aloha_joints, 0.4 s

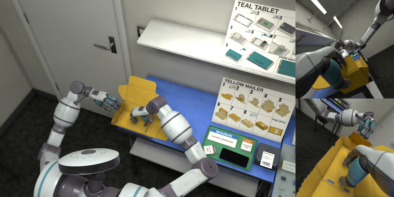R joints 97 32 -56 102 86 -77 -27, 703 19 824, 0 1 -100, 5 100 1, 45, tips 21 25 153, 30 90 155, 6 91 155. L joints 70 36 -8 96 113 -87 -55, 710 200 898, 1 -63 -78, -1 78 -63, 52, tips 21 -22 153, 31 -95 155, 6 -94 155. Torso joints 281. Base. Camera -277 -493 2487, 56 25 -79, 34 -94 -6
[1.217, 0.622, -0.146, 1.667, 1.975, -1.517, -0.963, 0.44, 0.021, -0.022, 0.153, 0.031, -0.095, 0.155, 0.006, -0.094, 0.155, 1.694, 0.561, -0.983, 1.788, 1.494, -1.346, -0.465, 0.38, 0.021, 0.025, 0.153, 0.030, 0.090, 0.155, 0.006, 0.091, 0.155, 0.281, 0.000, 0.000, 0.000]

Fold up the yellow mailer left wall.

[1.222, 0.632, -0.129, 1.645, 1.998, -1.539, -0.974, 0.44, 0.021, -0.022, 0.153, 0.030, -0.095, 0.155, 0.006, -0.094, 0.155, 1.682, 0.564, -0.983, 1.786, 1.492, -1.335, -0.475, 0.39, 0.022, 0.024, 0.154, 0.030, 0.090, 0.154, 0.006, 0.090, 0.155, 0.280, 0.000, 0.000, 0.000]
